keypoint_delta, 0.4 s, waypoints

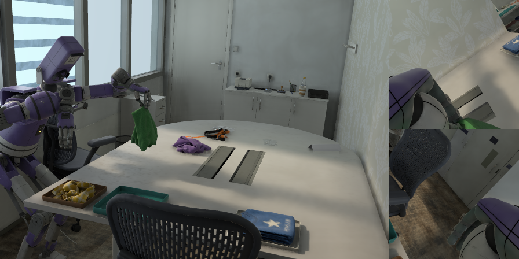R -506 519 1593, 3 99 -14, 23 -14 -96, 27, tips 15 26 124, 21 68 125, 4 67 125, -13 69 122. L -242 439 2082, 30 95 -8, -92 31 25, 0, tips 16 -36 125, 20 -50 126, 8 -49 126, -13 -47 122. Base. Camera 782, 1 26 97, 100 -6 0

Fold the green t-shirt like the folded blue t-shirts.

R499501501502499495500500504t500500500i500501500m500500500 L498500501502500500502500500t502469486i499518492m497510495r500500500 B498436495
